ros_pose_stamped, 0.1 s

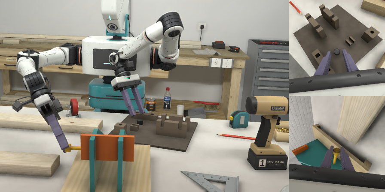R 751 -60 81, 52 54 -66, -76 -5 -64, 24. L 307 128 58, 40 41 -82, 72 -70 1, 42. Base. Camera 1755 251 553, -96 -6 -28, -8 100 3
right_pose: {position: {x: 0.7508, y: -0.0596, z: 0.0812}, orientation: {x: -0.725, y: 0.553, z: -0.045, w: 0.408}}
right_gripper: {position: 0.0244}
left_pose: {position: {x: 0.3073, y: 0.1276, z: 0.0579}, orientation: {x: -0.878, y: -0.371, z: -0.279, w: 0.115}}
left_gripper: {position: 0.0418}
base: {forward: 0.0000, left: 0.0000, turn_left: 0.000}

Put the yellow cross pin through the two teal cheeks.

right_pose: {position: {x: 0.7497, y: -0.0549, z: 0.0817}, orientation: {x: -0.725, y: 0.553, z: -0.046, w: 0.409}}
right_gripper: {position: 0.0001}
left_pose: {position: {x: 0.3073, y: 0.1275, z: 0.0578}, orientation: {x: -0.878, y: -0.371, z: -0.279, w: 0.115}}
base: {forward: -0.0001, left: 0.0000, turn_left: 0.000}
